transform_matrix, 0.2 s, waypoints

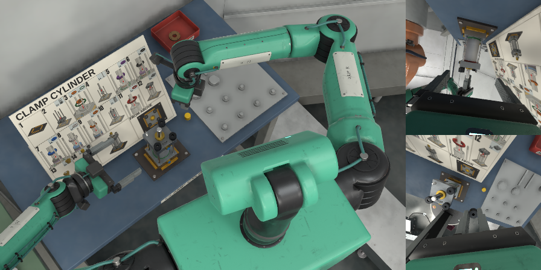R 513 -82 202, 0 0 -100, 70 -72 0, 19. L 464 134 138, 26 -94 -21, 96 26 0, 110. Base. Camera -90 230 1436, 36 -22 -91, -46 -89 4
right matrix: 0.716 0.698 0.002 0.513 0.698 -0.716 0.001 -0.082 0.002 0.001 -1.000 0.202; gripper: 0.019
left matrix: -0.056 0.965 0.256 0.464 0.199 0.263 -0.944 0.134 -0.978 -0.002 -0.206 0.138; gripper: 0.110
base: 0.000 0.000 0.000

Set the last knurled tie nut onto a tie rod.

right matrix: 0.480 0.877 0.000 0.511 0.877 -0.480 -0.001 -0.046 -0.001 0.001 -1.000 0.210; gripper: 0.010
left matrix: -0.061 0.964 0.259 0.464 0.203 0.266 -0.942 0.133 -0.977 -0.005 -0.212 0.138
base: 0.000 0.001 0.000
